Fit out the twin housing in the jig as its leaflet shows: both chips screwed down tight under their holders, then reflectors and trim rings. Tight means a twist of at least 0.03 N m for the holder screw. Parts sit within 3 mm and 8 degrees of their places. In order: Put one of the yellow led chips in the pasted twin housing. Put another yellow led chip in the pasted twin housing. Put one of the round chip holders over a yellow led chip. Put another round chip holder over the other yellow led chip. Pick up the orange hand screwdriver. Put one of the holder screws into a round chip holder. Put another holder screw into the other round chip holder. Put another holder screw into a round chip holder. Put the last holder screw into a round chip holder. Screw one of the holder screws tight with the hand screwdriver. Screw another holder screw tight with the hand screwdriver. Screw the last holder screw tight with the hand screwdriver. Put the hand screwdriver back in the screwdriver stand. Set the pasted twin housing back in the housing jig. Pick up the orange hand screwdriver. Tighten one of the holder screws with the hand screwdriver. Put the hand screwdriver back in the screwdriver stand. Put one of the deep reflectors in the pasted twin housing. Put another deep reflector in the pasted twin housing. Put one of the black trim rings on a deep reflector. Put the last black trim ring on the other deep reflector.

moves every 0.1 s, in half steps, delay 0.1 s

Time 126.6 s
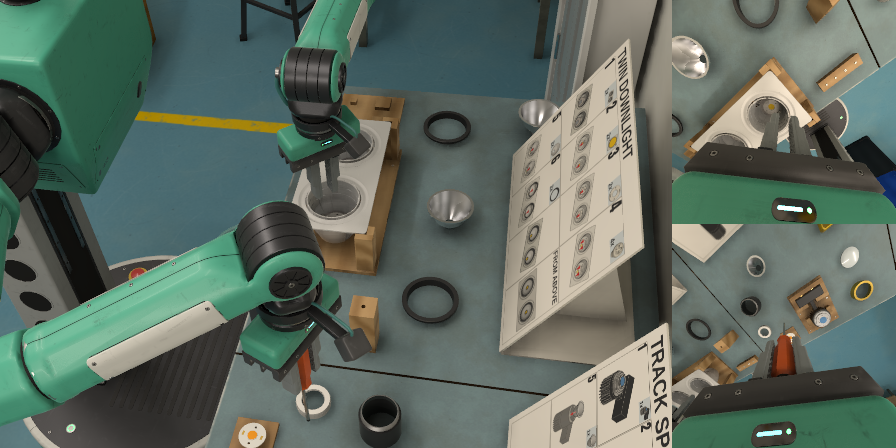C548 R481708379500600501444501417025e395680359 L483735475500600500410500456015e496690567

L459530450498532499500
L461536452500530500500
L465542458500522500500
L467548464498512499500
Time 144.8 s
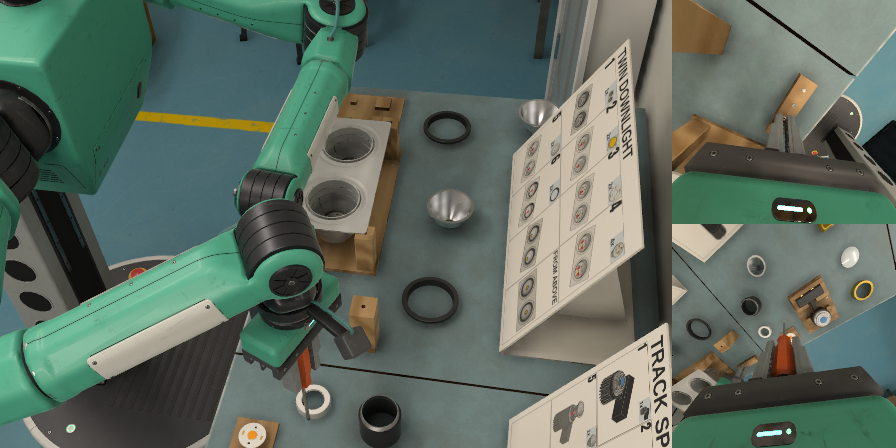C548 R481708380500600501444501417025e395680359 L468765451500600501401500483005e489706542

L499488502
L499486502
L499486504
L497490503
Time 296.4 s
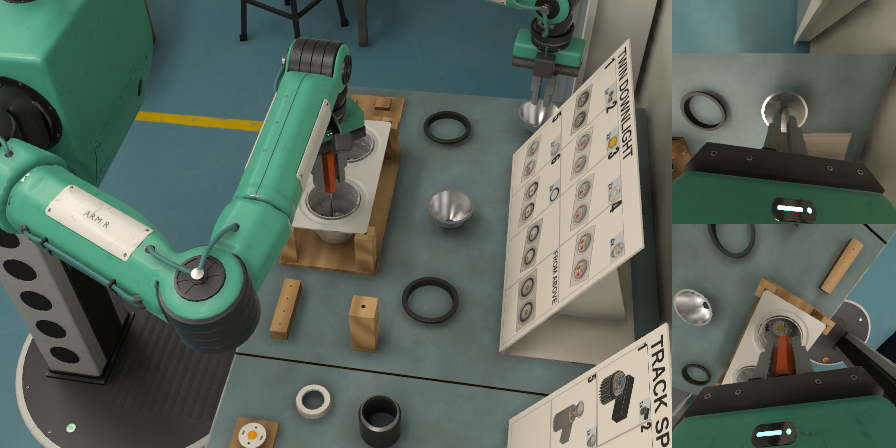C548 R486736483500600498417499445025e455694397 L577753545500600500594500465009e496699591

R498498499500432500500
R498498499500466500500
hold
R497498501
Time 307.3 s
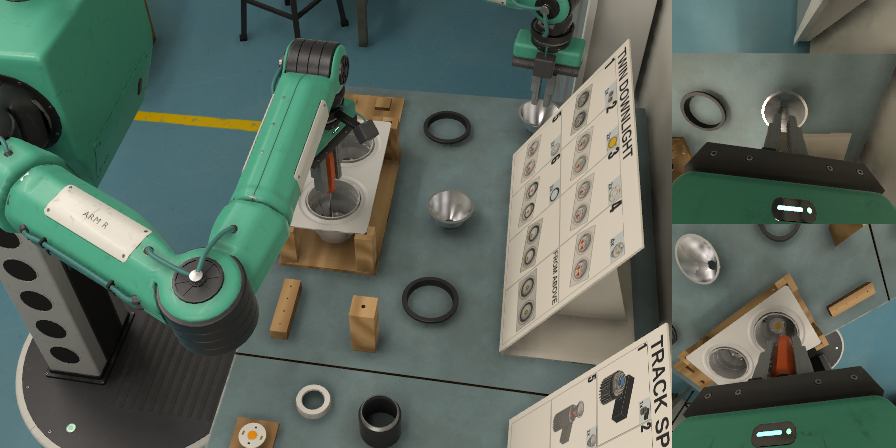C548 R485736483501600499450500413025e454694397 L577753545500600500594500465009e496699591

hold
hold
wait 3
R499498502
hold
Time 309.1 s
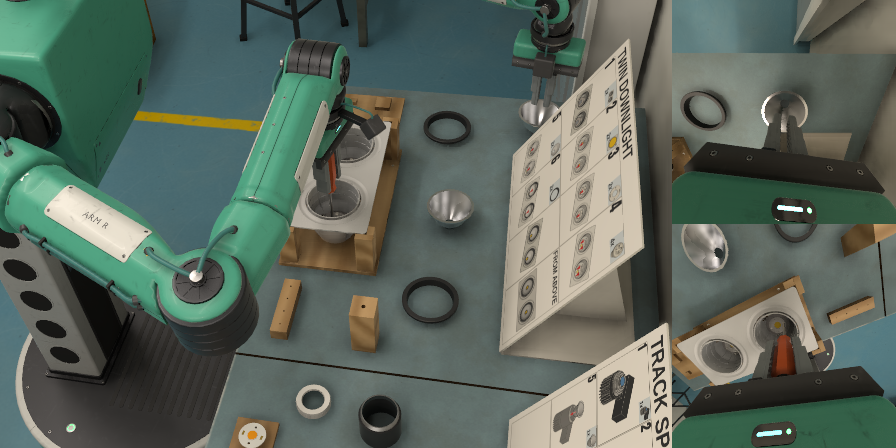C548 R486736483501600499457500410025e454695397 L577753545500600500594500465009e496699591

hold
R498502499
R498504499
R498504499
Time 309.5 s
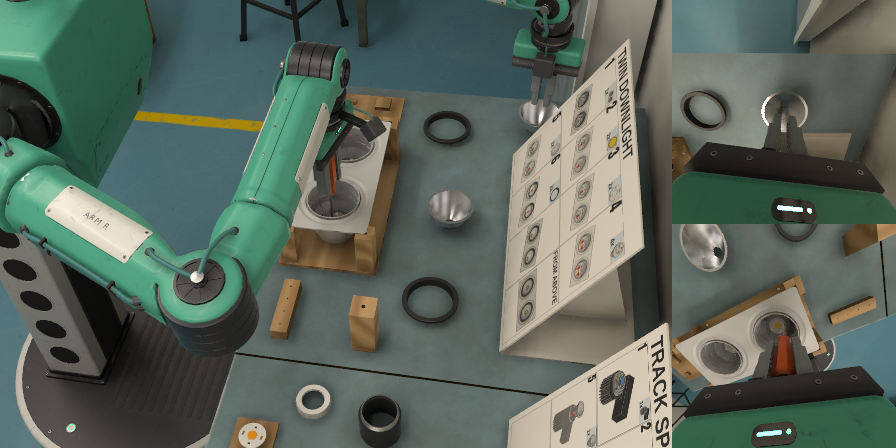C548 R486737483501600499457500410025e454695397 L577753545500600500594500465009e496699591

hold
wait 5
R497506501
hold
R498506499500512500500
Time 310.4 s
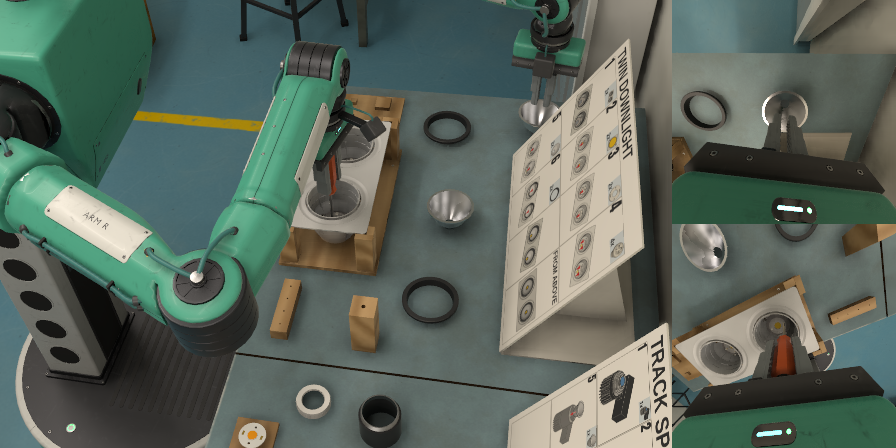C548 R486737483501600499457500410025e454695397 L577753545500600500594500465009e496699590

R498506499500532500500
R498506499500548500500
R497506501500554500500
R497506501500548500500
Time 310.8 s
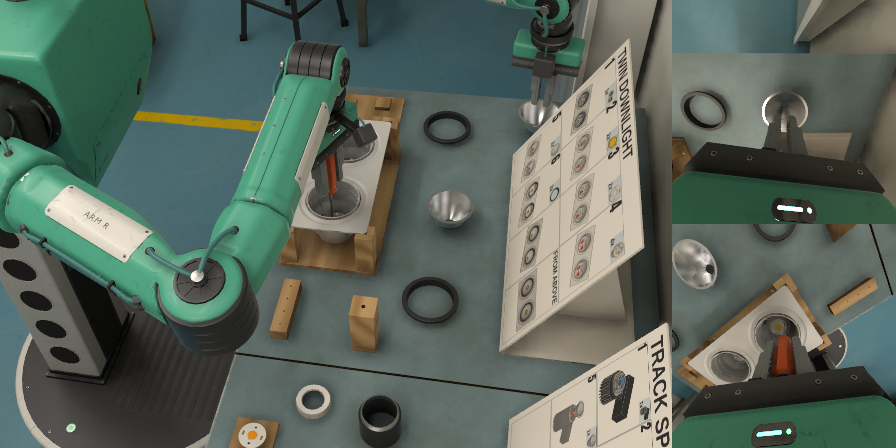C548 R486737483501600499437500423025e454695397 L577753545500600500594500465009e496699590

R497506501500534500500
R497508501500524500500
R499508497502520501500
R499506497502518501500
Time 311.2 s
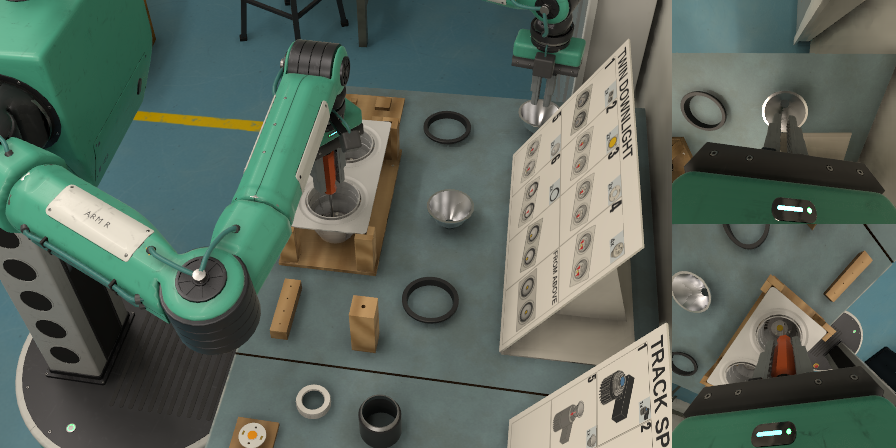C548 R486737483501600498420500440025e455695398 L577753545500600500594500465009e496699590

R498506499500518500500
R498506499500520500500
R498506499500520500500
R498506499500518500500
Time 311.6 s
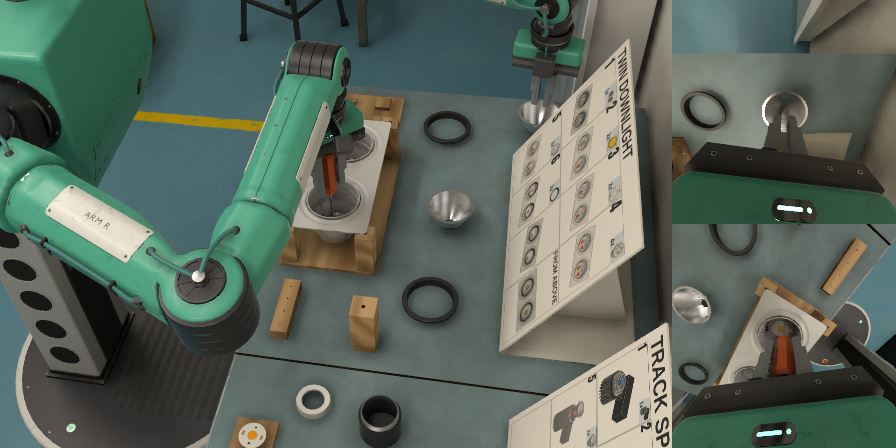C548 R486737483501600499413500451025e455696398 L577753545500600500594500465009e496699590

R498506499500518500500
R497506501500518500500
R497508501500520500500
R497508501500528500500
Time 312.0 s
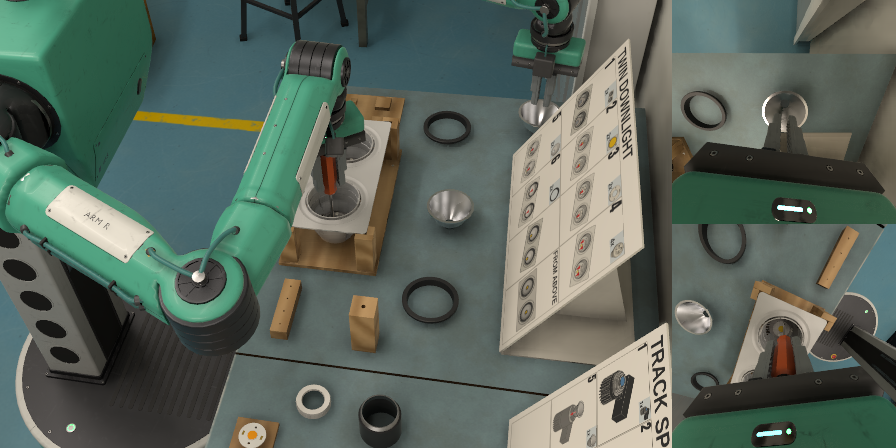C548 R486737483501600498407500463025e455696398 L577753545500600500594500465009e496699590

R499508497502540501500
R498506499502550501500
R497508501500556500500
R497508501500548500500
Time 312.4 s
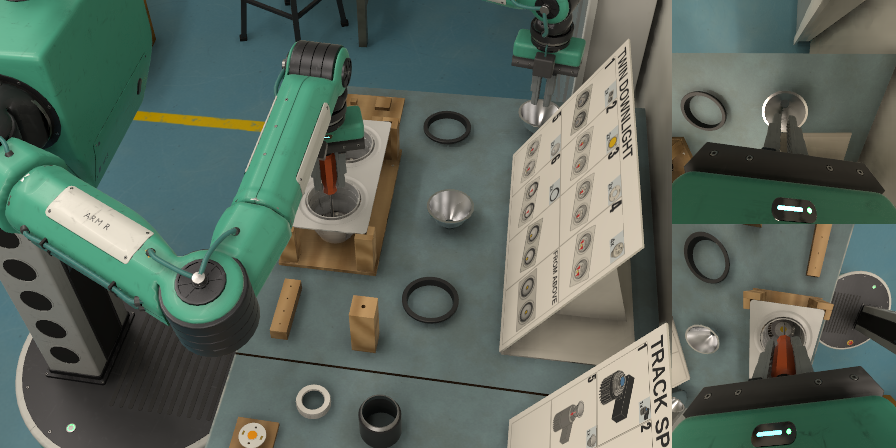C548 R486737483500600498400500492025e454696398 L577753545500600500594500465009e496699590

R498506499500532500500
R499504497500524500500
R499504497500520500500
R498504499500518500500
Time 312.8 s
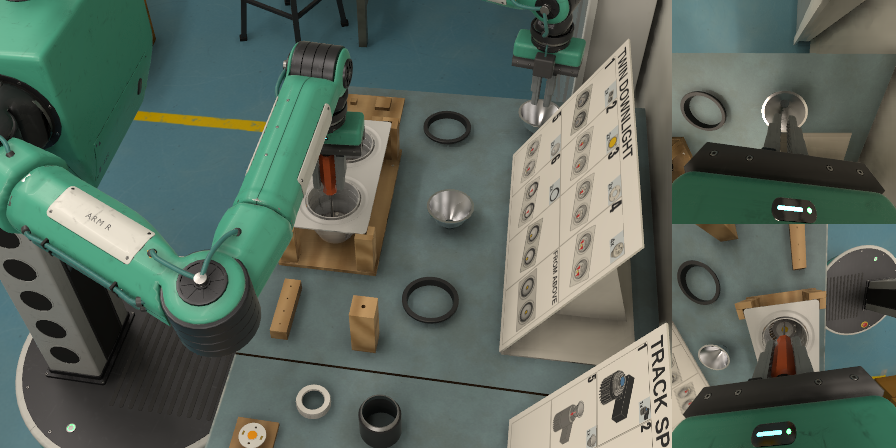C548 R486737483499600499401500515025e455696398 L577753545500600500594500465009e496699590

R498498499500494500500
hold
hold
hold
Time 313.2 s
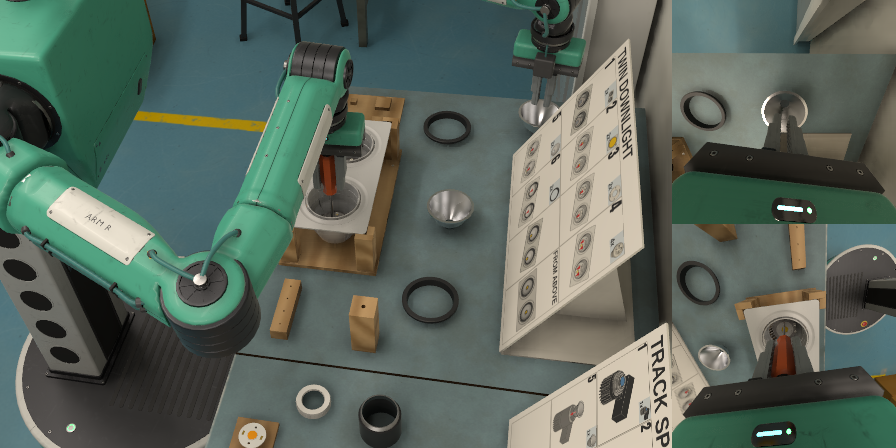C548 R486737483499600499401499514025e454697398 L577753545500600500594500465009e496699590

hold
R498496499
R498492499
R498488499
R499484502498498499500
R499488502500492500500
R496492505501486498500
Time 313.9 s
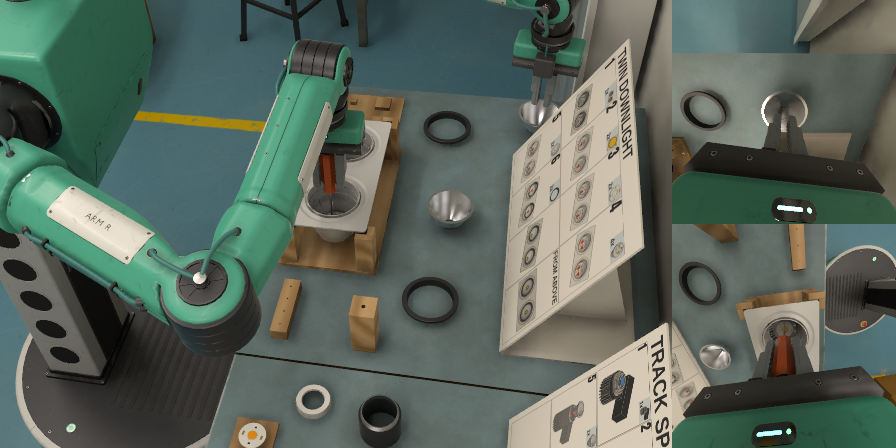C548 R486736483499600498401499514025e455696398 L577753545500600500594500465009e496699591

R496494505501480498500
R500494506500476500500
R499494508500472500500
R499494508500468500500
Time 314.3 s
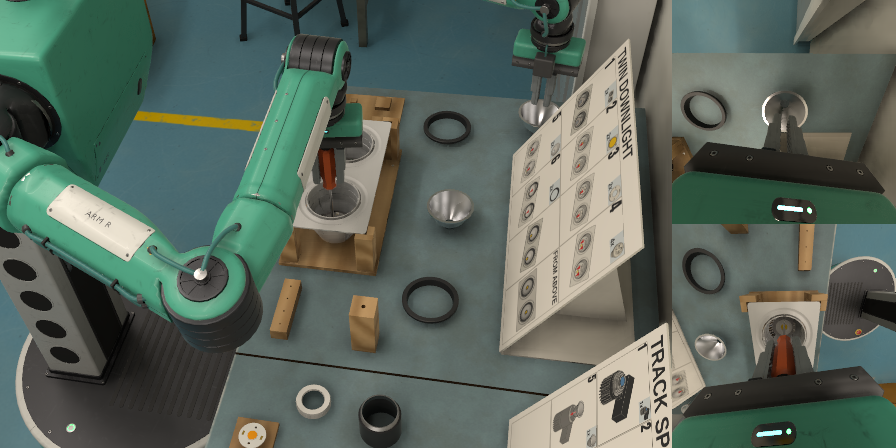C548 R486735484500600499400500500025e455695399 L577753545500600500594500465009e496699591

R499496508500466500500
R502496507502464501500
R501498509502462501500
R496498509501462498500
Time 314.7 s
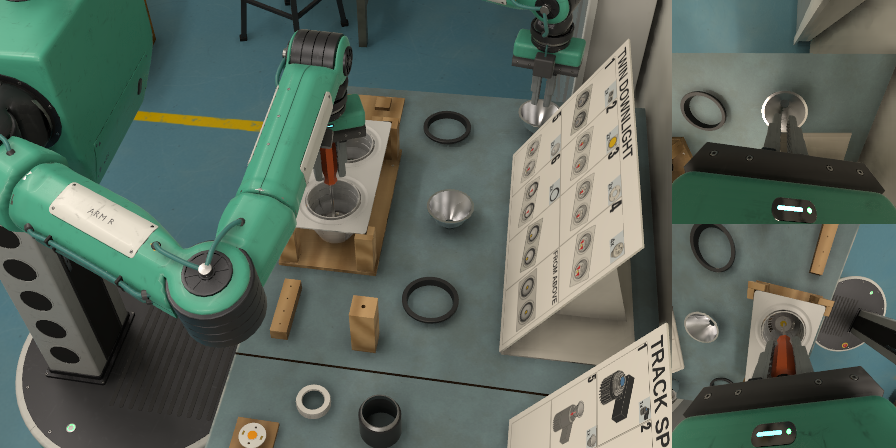C548 R486734486500600499403500476025e456695400 L577753545500600500594500465009e496699591

R496498509501462498500
R500498511500460500500
R500498511500462500500
R500498511500462500500
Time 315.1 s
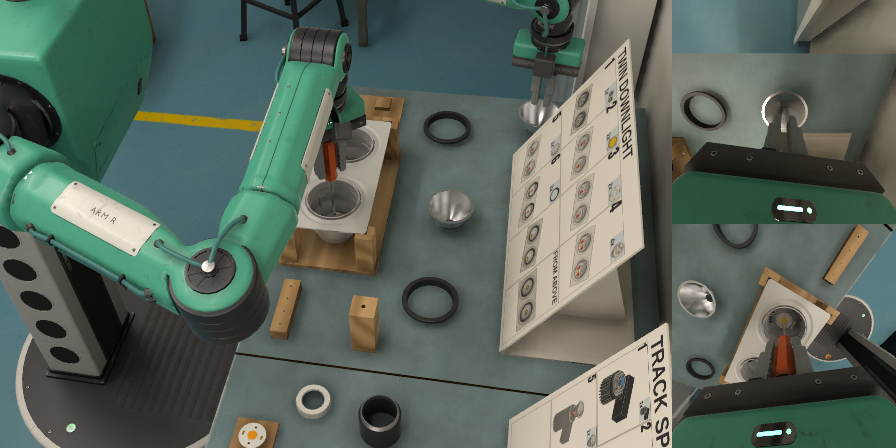C548 R486734488501600500414500449025e457695401 L577753545500600500594500465009e496699591

R501498509500464500500
R499498508500468500500
R500500504502472501500
R500500504502474501500
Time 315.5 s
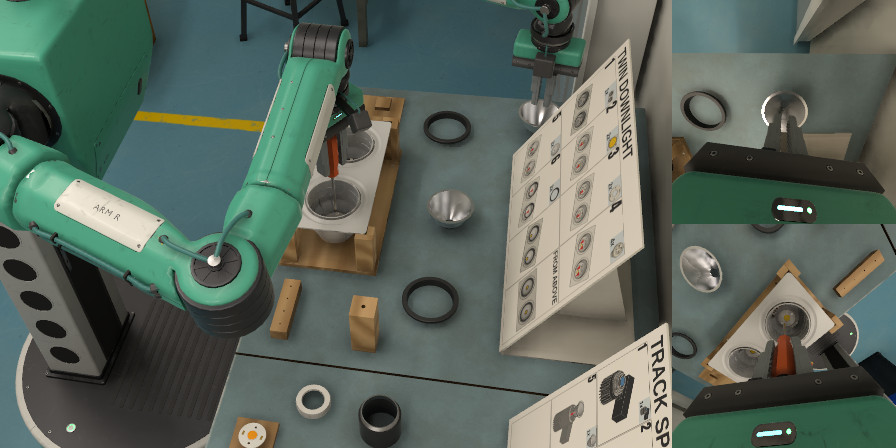C548 R487734490500600500430500429025e458695403 L577753545500600500594500465009e496699591

R499500504501478498500
R497500503501482498500
R499500504500488500500
hold
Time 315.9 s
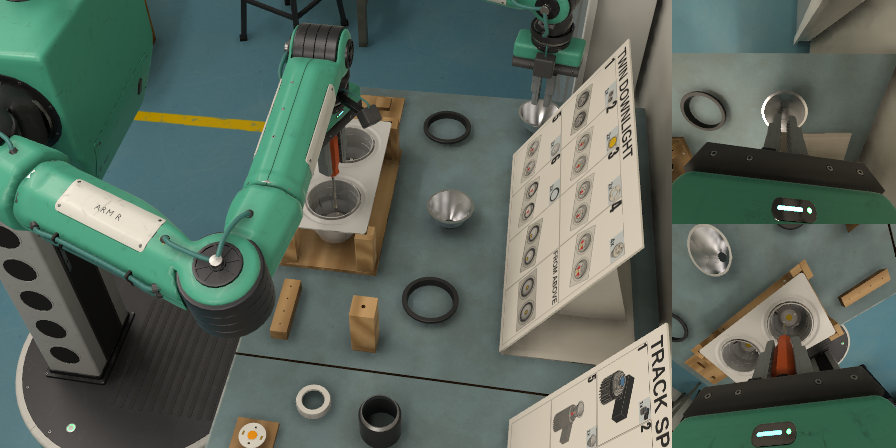C548 R487735491501600501443501418025e458696403 L577753545500600500594500465009e496699591

hold
hold
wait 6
R496496499
hold
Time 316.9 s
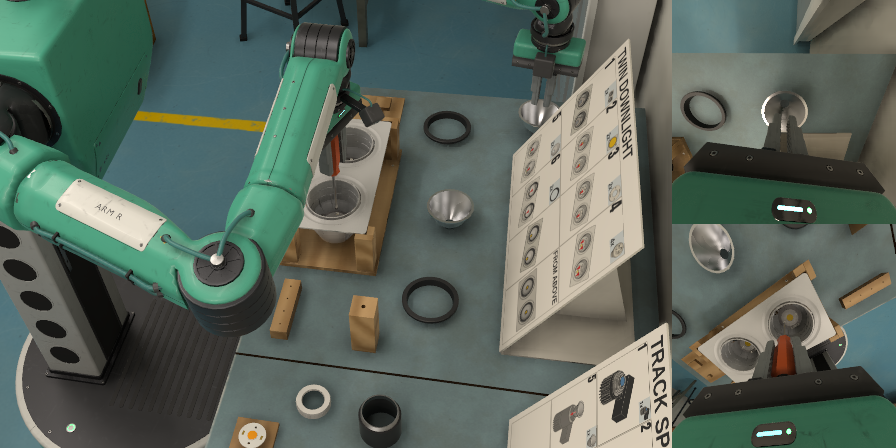C548 R487735491500600500445501417025e459696404 L577753545500600500594500465009e496699591

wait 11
R498500499
hold
R498502499
hold
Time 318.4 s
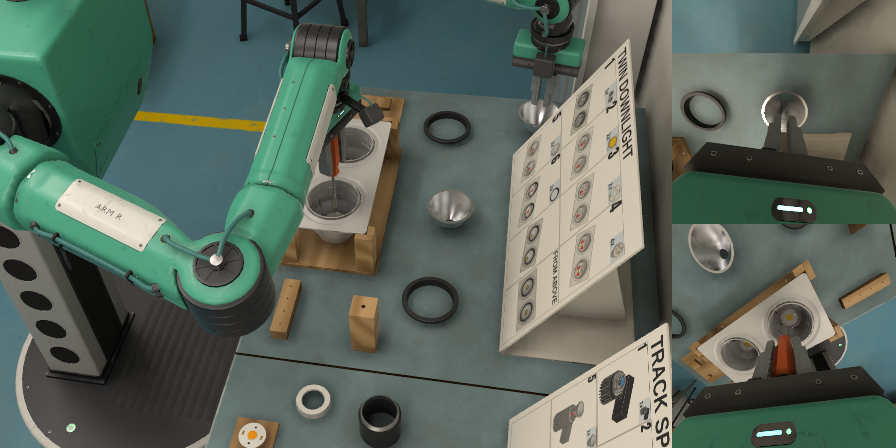C548 R487735491500600500445501417025e459696404 L577753545500600500594500465009e496699591

R497502501
R497502501
hold
R498500499
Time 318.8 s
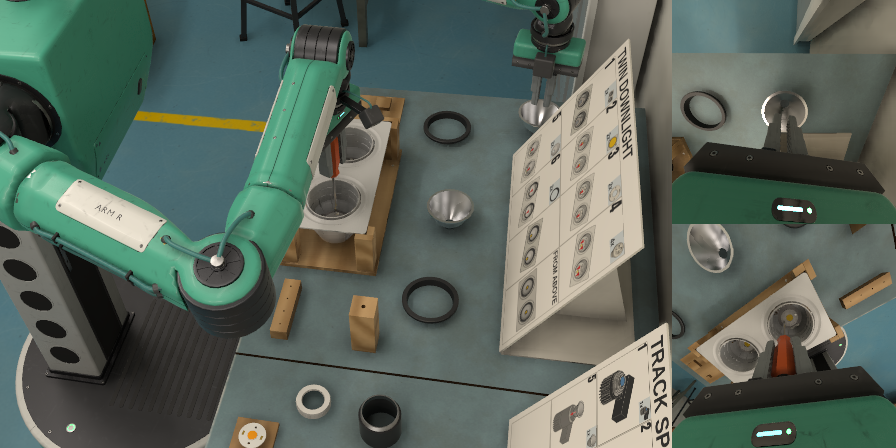C548 R487736491500600500445501417025e459696404 L577753545500600500594500465009e496699591

R498502499
R498502499
R498502499
R498502499
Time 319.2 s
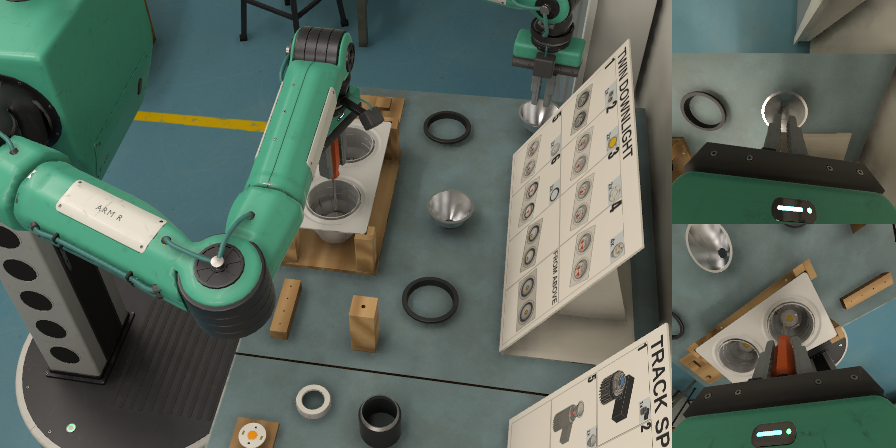C548 R487736491500600500445501417025e459696404 L577753545500600500594500465009e496699591

hold
R498502499
hold
R498498499
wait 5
R498500499
R498502499
R498504499
R497504501
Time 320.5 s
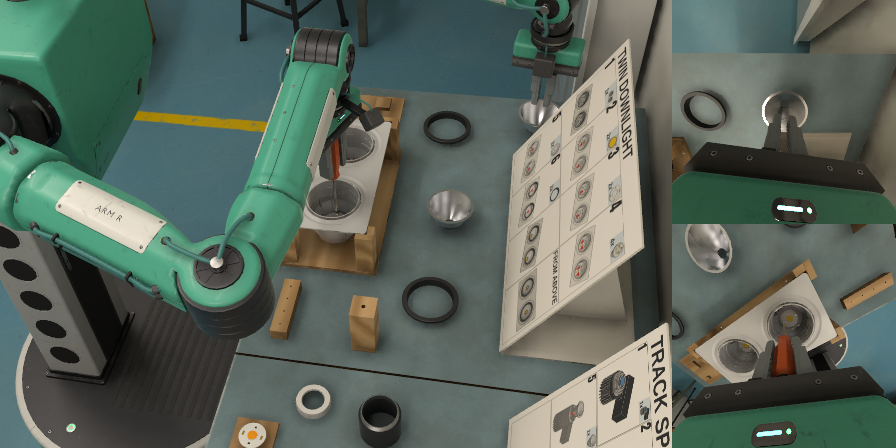C548 R487736491500600501445501417025e458697404 L577753545500600500594500465009e496699591

hold
R497502501
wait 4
R498502499
hold
hold
hold
R500502500
hold
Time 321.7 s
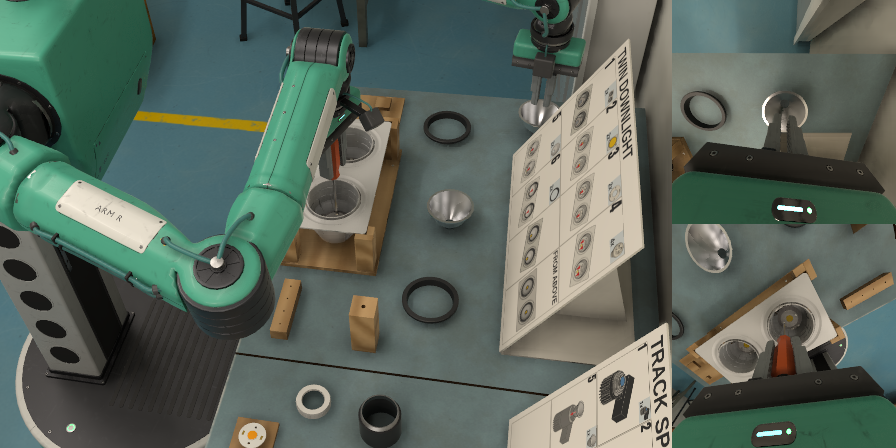C548 R487736491500600500445501417025e458697404 L577753545500600500594500465009e496699591

R498502499
hold
hold
R497502501
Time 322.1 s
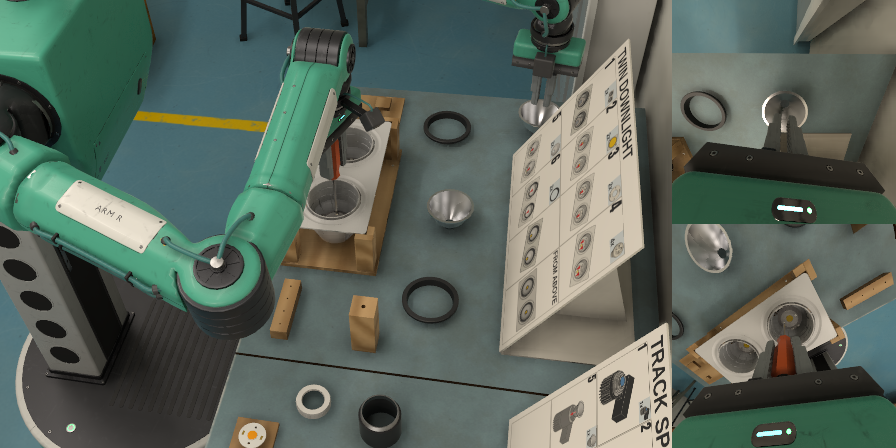C548 R487736491500600501445501417025e458697404 L577753545500600500594500465009e496699591

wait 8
R498502499
hold
R496502499
hold
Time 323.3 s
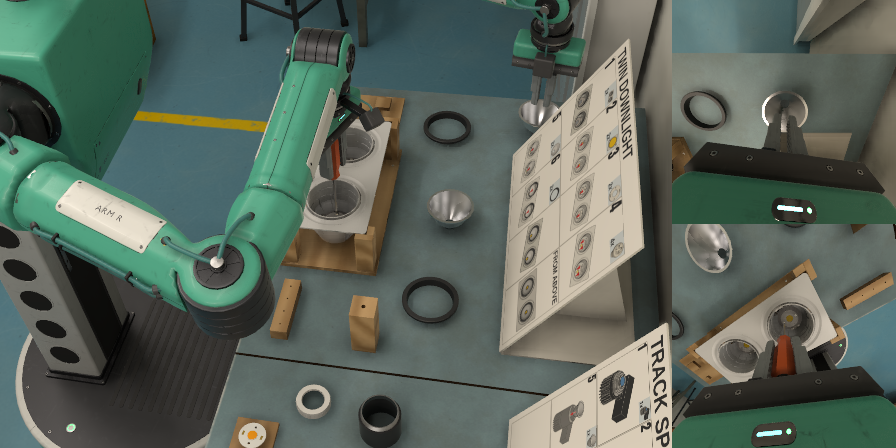C548 R487736491500600501445501417025e458697404 L577753545500600500594500465009e496699591

hold
R498504499
hold
R497502501
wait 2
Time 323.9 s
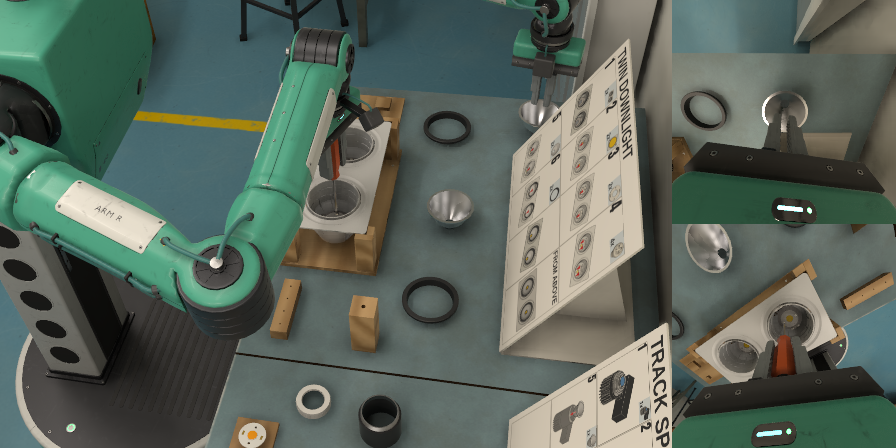C548 R487736491501600501445501417025e458697404 L577753545500600500594500465009e496699591

R498502499
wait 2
R498498499
R497496501498500499500
R497494501
R496492500499500497500
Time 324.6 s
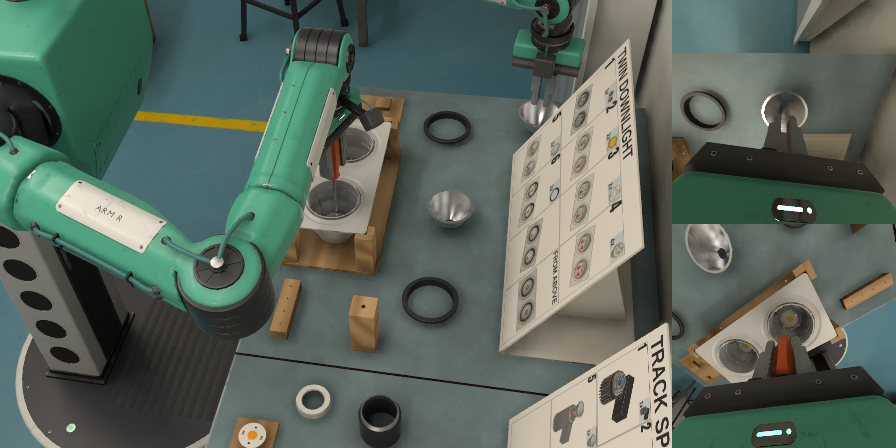C548 R487736491501600500445500417025e459696404 L578753545500600500594500465009e496699591

R496494500499500497500
R497496501
hold
hold
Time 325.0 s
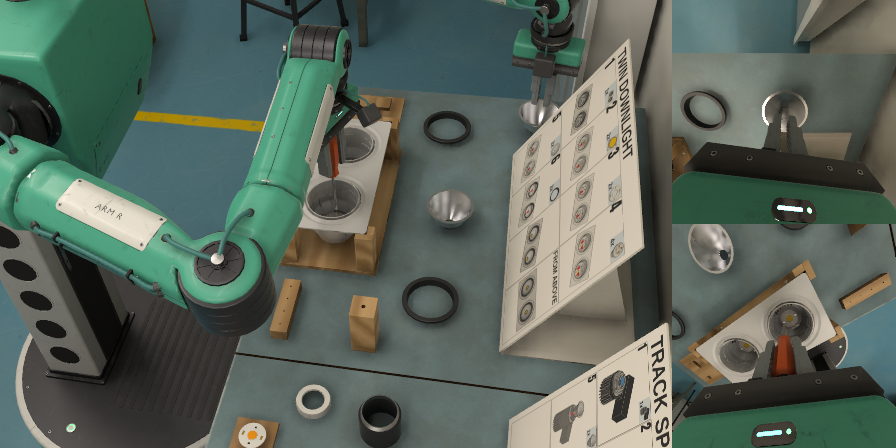C548 R487735491502600499445500417025e459696404 L577753545500600500594500465009e496699591

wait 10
R497498501
hold
hold
hold
hold
hold
hold
hold
R498498499
hold
hold
hold
hold
hold
hold
hold
hold
R498500499
R498502499
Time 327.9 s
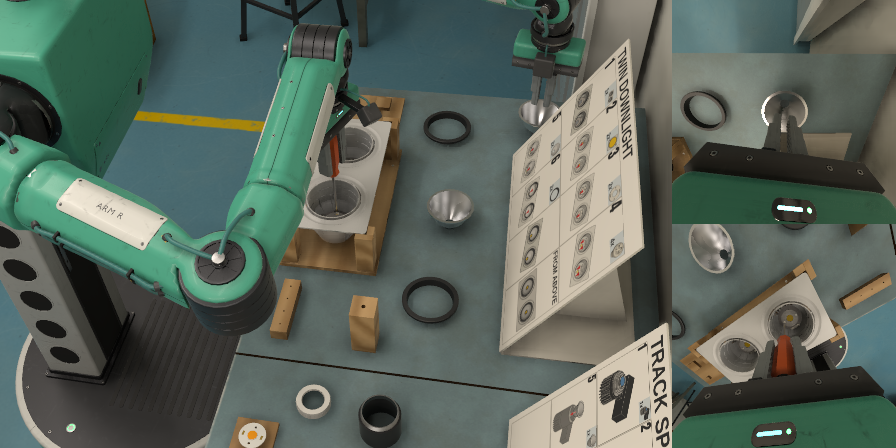C548 R487735491502600499445500417025e459696404 L577753545500600500594500465009e496699591

R498504499
R497504501
R497504501
R497504501
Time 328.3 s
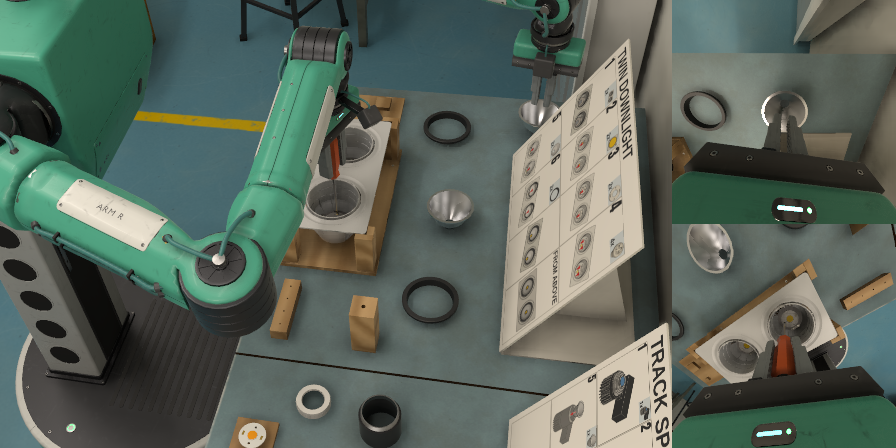C548 R487736491502600499445500417025e459696404 L577753545500600500594500465009e496699591

hold
R498498499
hold
hold
hold
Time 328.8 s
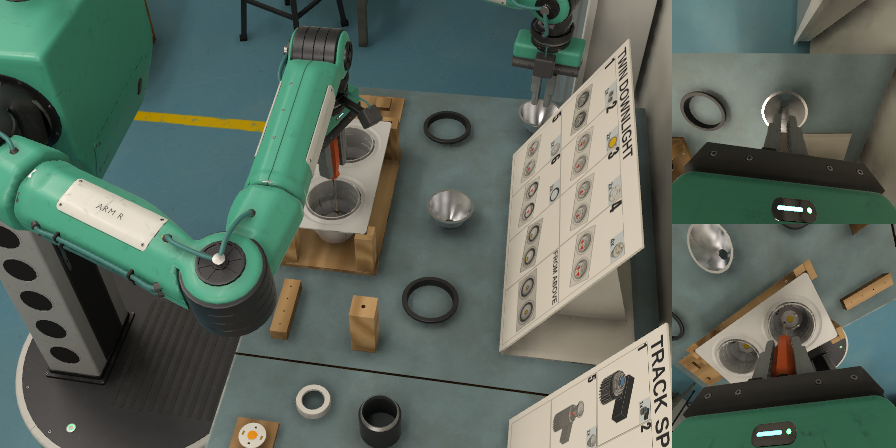C548 R487736491502600499445500417025e459696404 L578753545500600500594500465009e496699590

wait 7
R498500499
R498502499
R498504499
R498504499500504500500
R498504499500510500500
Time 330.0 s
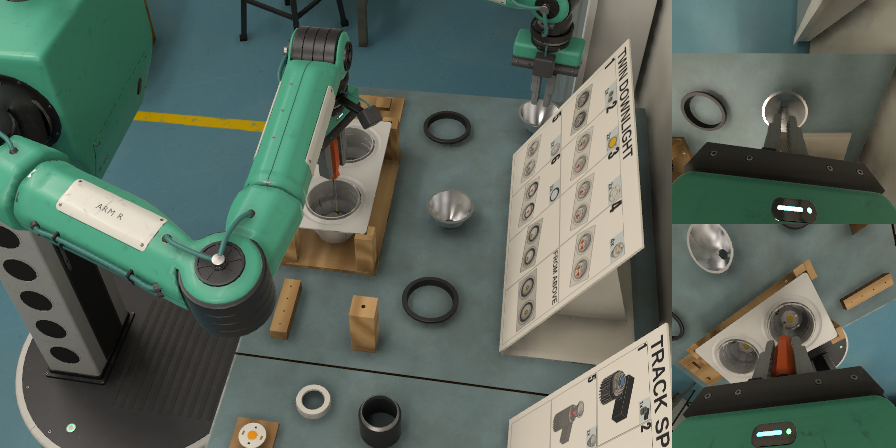C548 R487737491502600499444500417025e459696404 L577753545500600500594500465009e496699591

R498502499500514500500
R498502499500516500500
R497502501500518500500
R497502501500518500500
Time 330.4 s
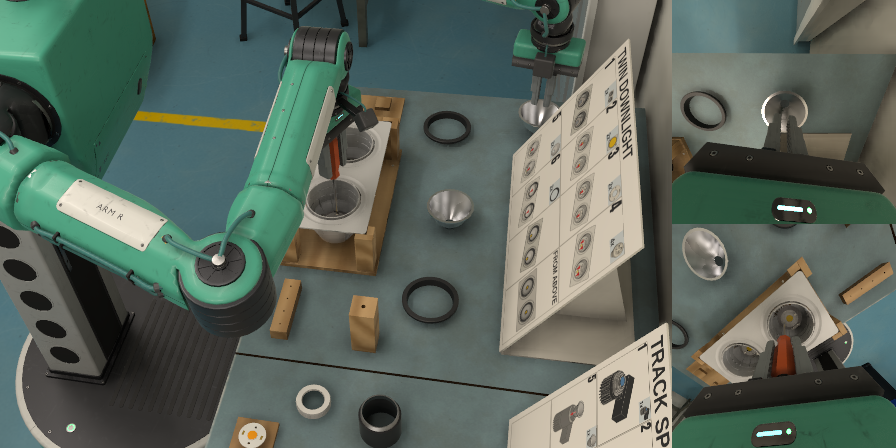C548 R487737491502600499436500423025e459696404 L577753545500600500594500465009e496699590

R497502501500516500500
R497502501500516500500
R497502501500518500500
R498502499502518501500
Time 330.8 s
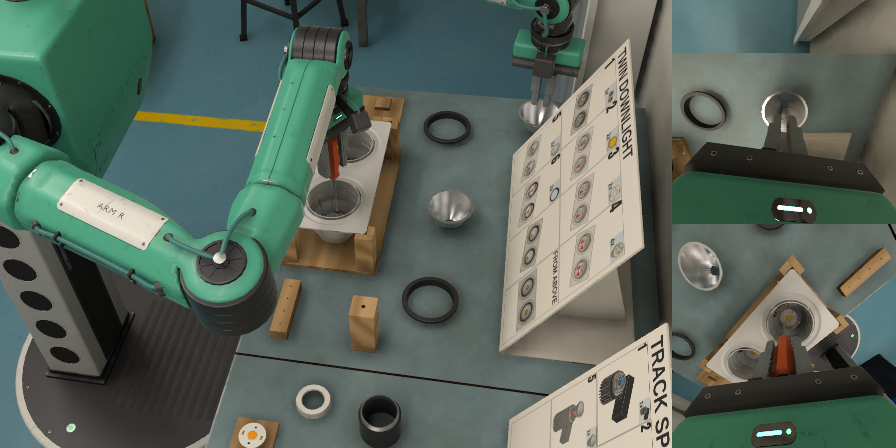C548 R487737491502600498427500431025e459696405 L577753545500600500594500465009e496699590

R498502499502516501500
R498502499502516501500
R497502501500518500500
R497502501500518500500
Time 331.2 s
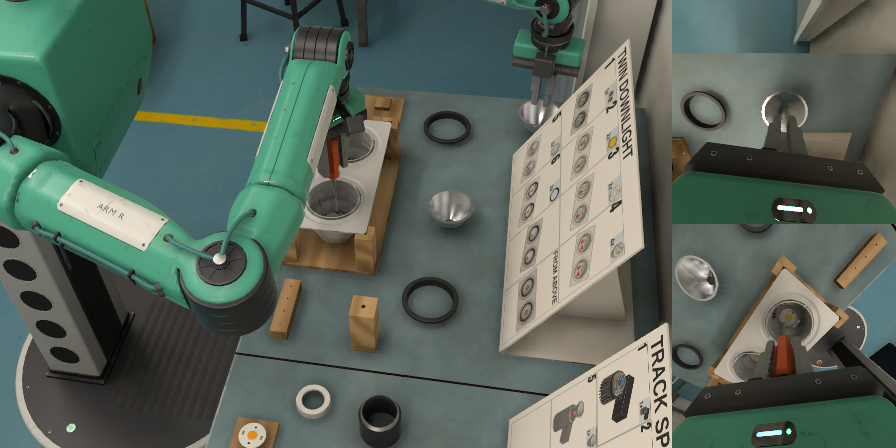C548 R487737491501600499419500441025e459696405 L577753545500600500594500465009e496699591

R497502501500516500500
R498502499502516501500
R498502499502518501500
R496502499503518499500
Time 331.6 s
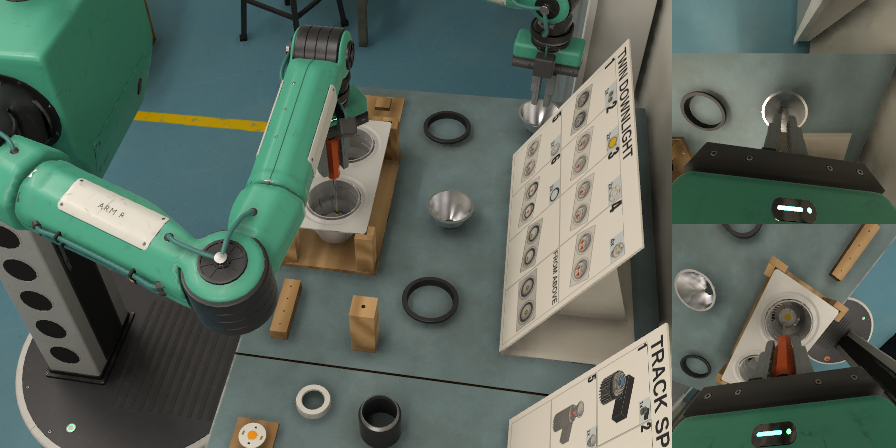C548 R487737491501600498413500451025e459696405 L577753545500600500594500465009e496699591

R496502500501516498500
R497502501500516500500
R496502500500518500500
R496502499502518501500
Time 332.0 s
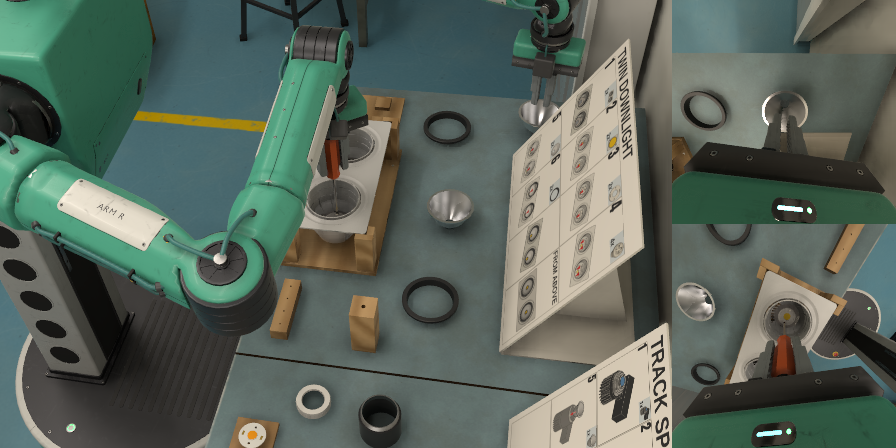C548 R487737491501600498408500462025e459697405 L577753545500600500594500465009e496699591

R496502499502516501500
R500502500501516503500
R497500501500518500500
R497500501500518500500
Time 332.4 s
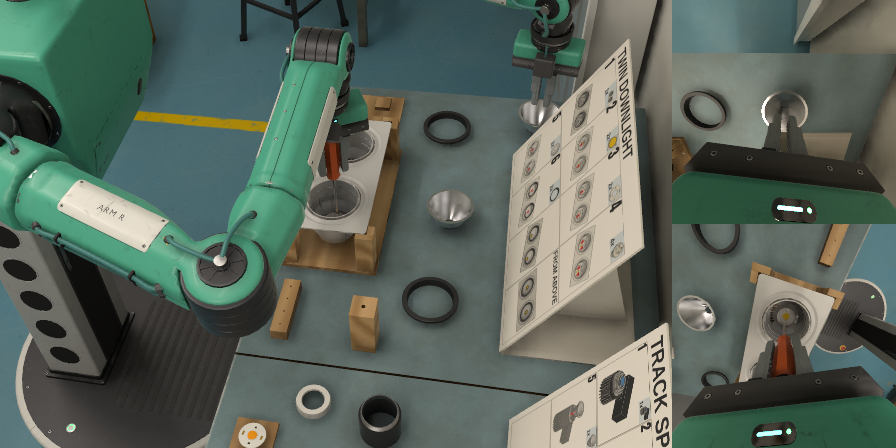C548 R487737491500600498404500474025e459697405 L577753545500600500594500465009e496699591

R497502501500516500500
R498502499502516501500
R498498499500494500500
hold
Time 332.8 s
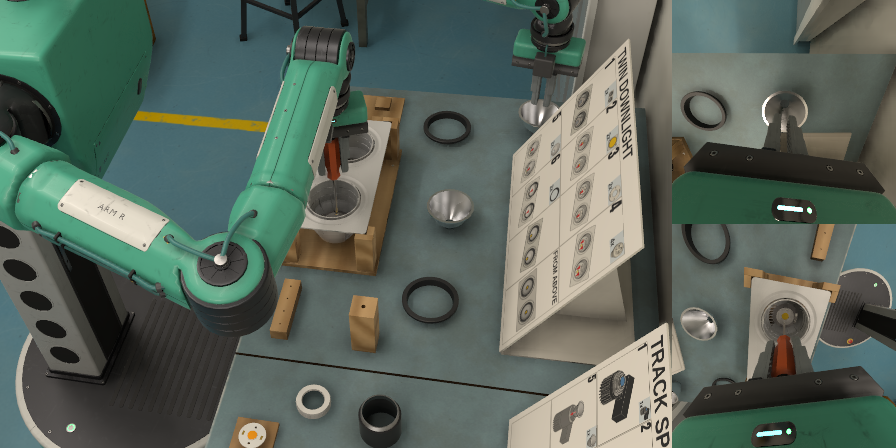C548 R487737491500600498401500484025e459697405 L577753545500600500594500465009e496699591

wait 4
R498502499
R498504499
hold
hold
hold
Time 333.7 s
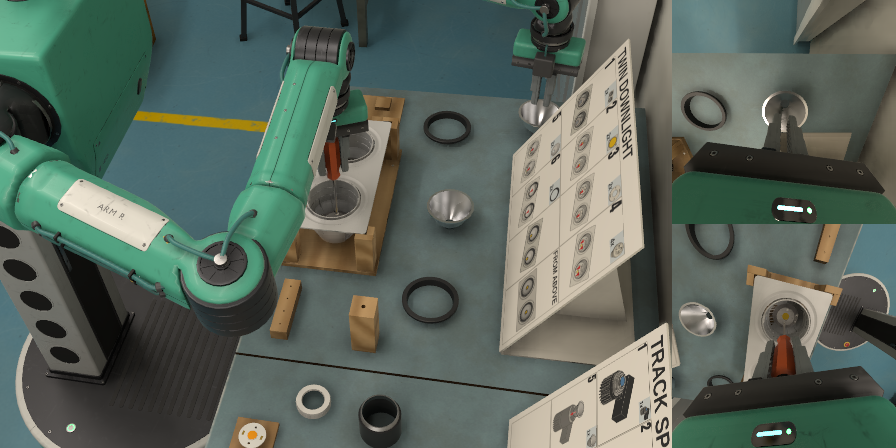C548 R487737491500600498402500479025e459697405 L577753545500600500594500465009e496699591

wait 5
R498502499
R498504499
hold
R498506499
hold
R496506499501508498500
R496506499501522498500
R498506499500534500500
